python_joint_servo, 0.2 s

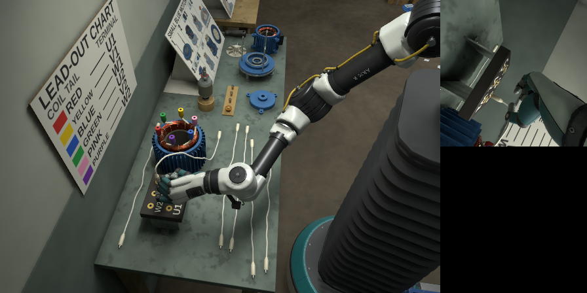R joints -4 36 73 -46 -57 18, 355 -665 154, -30 -92 -26, 95 -29 -7, 12, tips 17 28 106, 17 67 108, 7 43 74, -10 40 66, -22 39 60. Torso joints 458. Base. Camera 752 -300 911, -58 -28 -77, -44 90 0
arm.servo_j([-0.066, 0.634, 1.273, -0.802, -0.993, 0.308])
arm.gripper.move(0.012)
arm.move_thumb(0.017, 0.028, 0.106)
arm.move_index(0.017, 0.067, 0.108)
arm.move_middle(0.007, 0.043, 0.074)
arm.move_ring(-0.010, 0.040, 0.066)
arm.move_little(-0.022, 0.039, 0.060)
torso.move(0.458)
base.move(0.000, 0.000, 0.000)

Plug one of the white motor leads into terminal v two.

arm.servo_j([-0.073, 0.637, 1.323, -0.780, -1.029, 0.273])
arm.move_thumb(0.017, 0.027, 0.106)
arm.move_ring(-0.010, 0.040, 0.065)
arm.move_little(-0.021, 0.039, 0.059)
base.move(0.000, 0.000, 0.001)
